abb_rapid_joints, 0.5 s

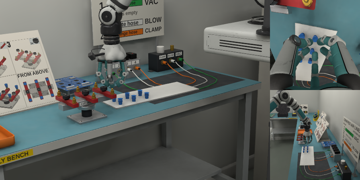R joints -29 46 97 0 36 80, 544 273 960, 0 0 -100, 63 -78 0, 28, tips 0 -22 146, 21 -7 146, 13 17 146, -13 18 147, -21 -7 147. Torso joints 833. Camera -722 1301 1399, 72 -64 -28, -67 -74 -3
MoveAbsJ [-29.3,46.3,97.4,0.1,36.1,80.4], vmax, fine, tool0;
g_MoveTo 27.7;
Set_thumb [0.0,-21.6,146.1];
Set_index [20.8,-7.2,146.0];
Set_middle [13.2,17.4,146.3];
Set_ring [-13.1,17.8,146.8];
Set_little [-20.9,-7.2,146.8];
Set_torso [833.2];

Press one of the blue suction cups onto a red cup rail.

MoveAbsJ [-29.2,52.2,95.2,0.1,32.4,80.4], vmax, fine, tool0;
g_MoveTo 27.8;
Set_thumb [0.0,-21.7,146.1];
Set_index [20.1,-7.6,145.8];
Set_middle [13.1,17.3,146.3];
Set_ring [-13.4,17.9,146.8];
Set_little [-20.8,-7.1,146.8];
